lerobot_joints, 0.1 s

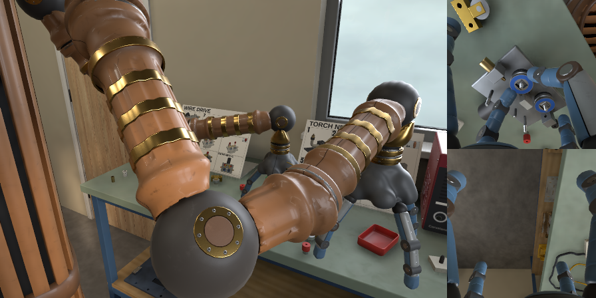R joints -77 -48 89 115 50 -105 29, 457 -560 207, 0 0 -100, 93 -38 0, 195, tips 0 -110 179, 109 0 179, 0 109 179, -109 0 179. L joints -30 30 -18 72 9 -100 74, 578 -205 87, 0 0 -100, -90 -44 0, 31, tips 0 25 178, 116 0 177, 0 -25 178, -115 0 177. Torso joints 581. Base. Camera -91 -793 606, 57 74 -35, 79 -61 -1
{"right_j1.pos": -77.2, "right_j2.pos": -47.7, "right_j3.pos": 88.8, "right_j4.pos": 114.8, "right_j5.pos": 49.9, "right_j6.pos": -105.5, "right_j7.pos": 28.9, "right_grip.pos": 100, "right_thumb_x.pos": 0.0, "right_thumb_y.pos": -109.6, "right_thumb_z.pos": 178.9, "right_index_x.pos": 109.4, "right_index_y.pos": 0.0, "right_index_z.pos": 179.0, "right_middle_x.pos": 0.0, "right_middle_y.pos": 109.4, "right_middle_z.pos": 179.0, "right_ring_x.pos": -109.4, "right_ring_y.pos": 0.0, "right_ring_z.pos": 179.0, "left_j1.pos": -30.2, "left_j2.pos": 29.6, "left_j3.pos": -18.3, "left_j4.pos": 72.0, "left_j5.pos": 9.3, "left_j6.pos": -99.9, "left_j7.pos": 73.8, "left_grip.pos": 16, "left_thumb_x.pos": 0.0, "left_thumb_y.pos": 25.3, "left_thumb_z.pos": 178.5, "left_index_x.pos": 115.9, "left_index_y.pos": 0.0, "left_index_z.pos": 177.1, "left_middle_x.pos": -0.5, "left_middle_y.pos": -25.3, "left_middle_z.pos": 178.5, "left_ring_x.pos": -115.1, "left_ring_y.pos": 0.0, "left_ring_z.pos": 177.3, "t1.pos": 581.1, "forward.pos": 0.0, "left.pos": 0.0, "turn_left.pos": 0.0}

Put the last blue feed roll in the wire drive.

{"right_j1.pos": -77.3, "right_j2.pos": -47.7, "right_j3.pos": 88.8, "right_j4.pos": 114.7, "right_j5.pos": 49.9, "right_j6.pos": -105.5, "right_j7.pos": 28.9, "right_grip.pos": 100, "right_thumb_x.pos": 0.0, "right_thumb_y.pos": -109.6, "right_thumb_z.pos": 178.9, "right_index_x.pos": 109.3, "right_index_y.pos": -0.1, "right_index_z.pos": 179.0, "right_middle_x.pos": 0.0, "right_middle_y.pos": 109.3, "right_middle_z.pos": 179.0, "right_ring_x.pos": -109.3, "right_ring_y.pos": -0.1, "right_ring_z.pos": 179.0, "left_j1.pos": -30.2, "left_j2.pos": 29.5, "left_j3.pos": -18.3, "left_j4.pos": 71.4, "left_j5.pos": 9.2, "left_j6.pos": -99.2, "left_j7.pos": 73.7, "left_grip.pos": 8, "left_thumb_x.pos": 0.0, "left_thumb_y.pos": 13.8, "left_thumb_z.pos": 172.0, "left_index_x.pos": 115.5, "left_index_y.pos": 0.0, "left_index_z.pos": 177.3, "left_middle_x.pos": -0.7, "left_middle_y.pos": -8.5, "left_middle_z.pos": 170.3, "left_ring_x.pos": -115.0, "left_ring_y.pos": 0.0, "left_ring_z.pos": 177.4, "t1.pos": 581.2, "forward.pos": 0.1, "left.pos": -0.1, "turn_left.pos": 0.0}
